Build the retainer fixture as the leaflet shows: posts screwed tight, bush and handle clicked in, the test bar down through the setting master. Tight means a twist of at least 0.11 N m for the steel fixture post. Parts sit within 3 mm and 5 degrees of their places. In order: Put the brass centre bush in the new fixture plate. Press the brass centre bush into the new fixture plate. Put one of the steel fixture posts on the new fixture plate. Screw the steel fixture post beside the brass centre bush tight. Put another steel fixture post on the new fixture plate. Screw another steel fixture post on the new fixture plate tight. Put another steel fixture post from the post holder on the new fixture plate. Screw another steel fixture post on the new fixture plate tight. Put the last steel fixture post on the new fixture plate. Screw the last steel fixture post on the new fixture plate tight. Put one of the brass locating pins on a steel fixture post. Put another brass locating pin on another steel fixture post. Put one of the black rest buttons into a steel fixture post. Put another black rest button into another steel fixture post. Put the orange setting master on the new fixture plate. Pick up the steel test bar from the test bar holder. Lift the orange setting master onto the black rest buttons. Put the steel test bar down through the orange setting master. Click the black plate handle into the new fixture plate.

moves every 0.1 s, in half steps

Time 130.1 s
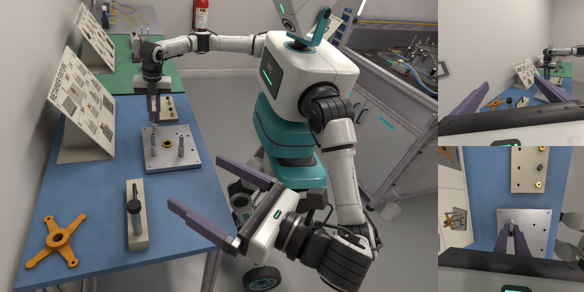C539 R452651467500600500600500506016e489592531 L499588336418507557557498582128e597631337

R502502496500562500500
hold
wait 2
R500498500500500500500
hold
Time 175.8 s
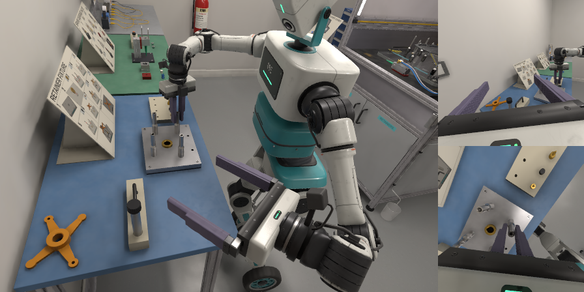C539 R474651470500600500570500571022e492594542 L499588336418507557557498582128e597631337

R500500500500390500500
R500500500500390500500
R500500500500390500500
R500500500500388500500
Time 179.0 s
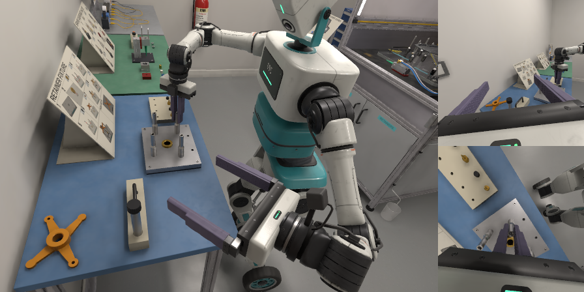C539 R474651470500600500586500448016e492588543 L499588336418507557557498582128e597631337

R500500500500608500500
R500500500500610500500e500498500
R500500500500610500500
R500500500500610500500
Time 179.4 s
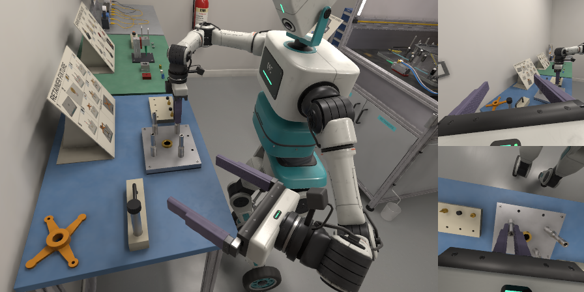C539 R473651470500600500521500402016e492588543 L499588336418507557557498582128e597631337

R500500500500610500500
R500500500500612500500
R500500500500612500500
R500500500500610500500
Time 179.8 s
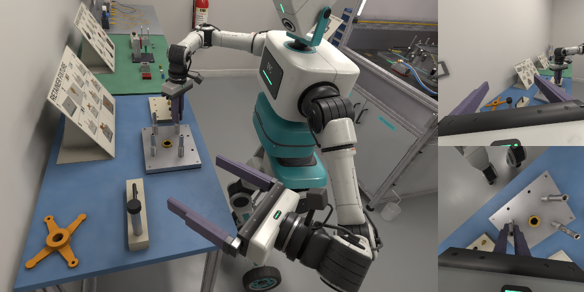C539 R473651470500600500441500419016e492589543 L499588336418507557557498582128e597631337

R501500498500610500500
R501500498499610502500
R501500498499610502500
R500500500500610500500e500500500
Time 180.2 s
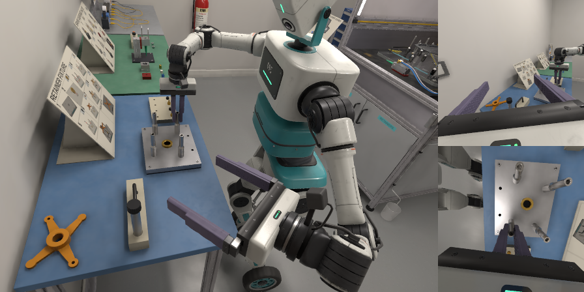C539 R474651470500600500401500489016e492591542 L499588336418507557557498582128e597631337

R500500500499610502500
R500500500499612502500
R500500500500612500500
R500500500500610500500
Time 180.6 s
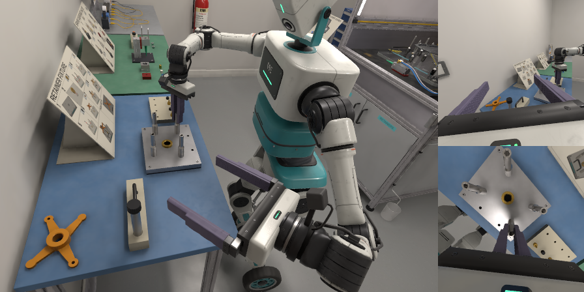C539 R474651470500600500426500567016e492591542 L499588336418507557557498582128e597631337

R500500500499610502500
R500500500500610500500
R498500499500610500500
R500500500500610500500
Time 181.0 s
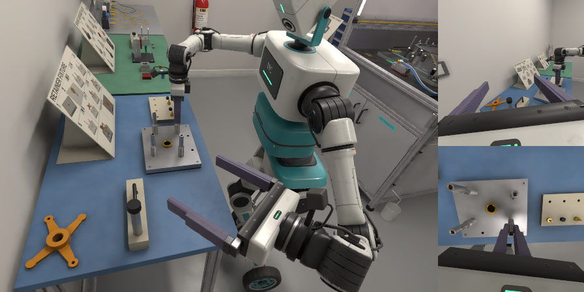C539 R474651470500600500499500600016e492593542 L499588336418507557557498582128e597631337

R500500500500612500500
R500500500500612500500
R500500500500610500500e500500500
R500500500500610500500
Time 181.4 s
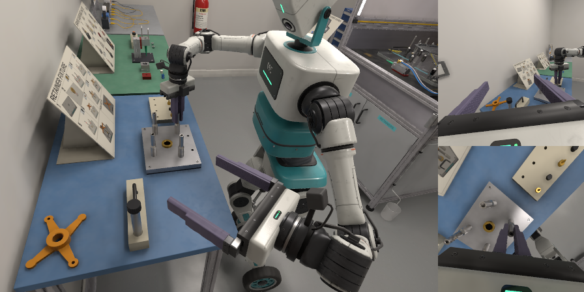C539 R474651470500600500574500567016e492594542 L499588336418507557557498582128e597631337

R500502500500610500500
R500500500500604500500
R500500500500564500500
R500500500500522500500
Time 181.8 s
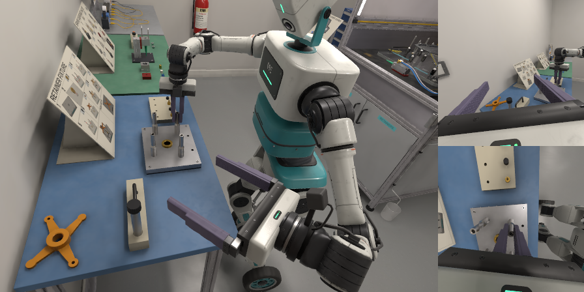C539 R474652470500600500600500505016e493596542 L499588336418507557557498582128e597631337

hold
hold
R500500500500500500510
R500500500500494500507
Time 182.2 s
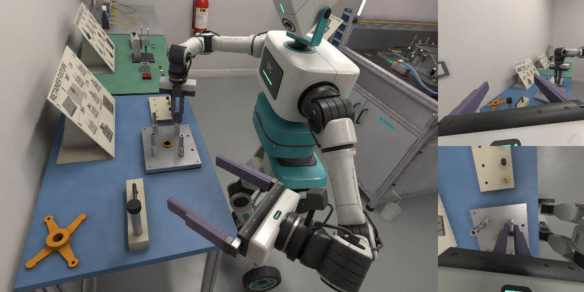C539 R474652470500600500600500504016e493596542 L499588336418507557557498582128e597631337

R500500500500454500500
R500500500500412500500
R500500500500394500500
R500500500502390501500
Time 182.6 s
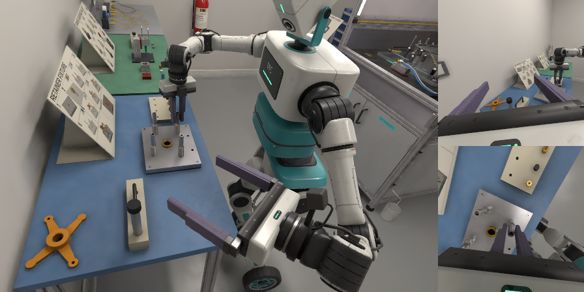C539 R474652470500600500578500563023e492595542 L499588336418507557557498582128e597631337

R499500502500388500500
R500500500500388500500
R500500500500390500500
R500500500500390500500
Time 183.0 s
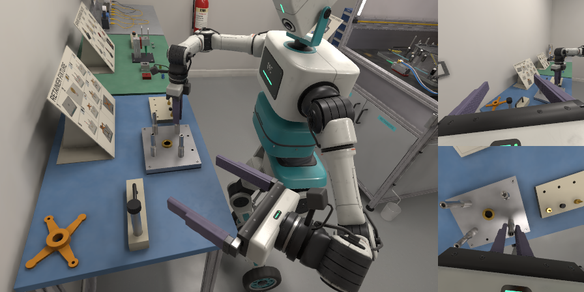C539 R474652470500600500505500600023e492593542 L499588336418507557557498582128e597631337

R500500500500390500500
R500500500500390500500
R500500500500390500500
R500500500500390500500
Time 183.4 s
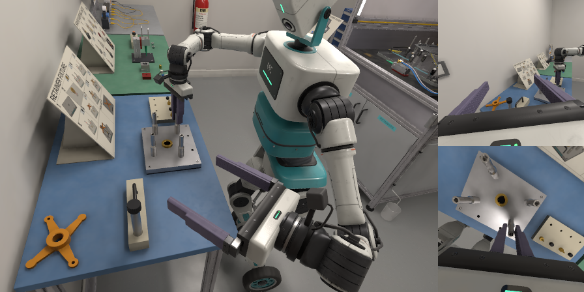C539 R474652470500600500429500571023e492592542 L499588336418507557557498582128e597631337

R500500500500390500500
R500500500500390500500
R500500500500390500500
R500500500500390500500
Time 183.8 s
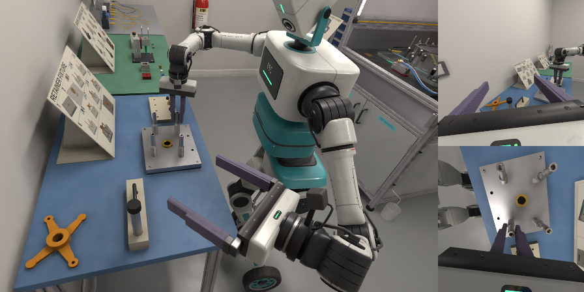C539 R474652470499600500400499495023e492591542 L499588336418507557557498582128e597631337

R500500500501390498500
R500500500501388498500e499488502
R500500500500388500500
R500500500500390500500
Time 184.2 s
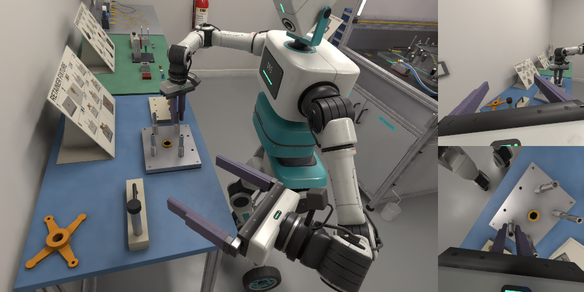C539 R474652470500600500437500422023e492589543 L499588336418507557557498582128e597631337

R500500500500390500500
R500500500500390500500
R500500500500390500500
R500500500500390500500
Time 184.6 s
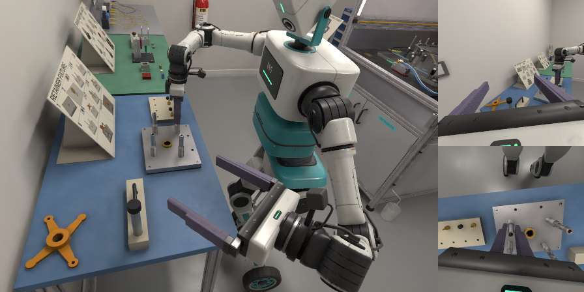C539 R474652470500600500515500401023e492588543 L499588336418507557557498582128e597631337

R500500500500390500500
R500500500502390501500
R500500500502390501500
R500500500500396500500
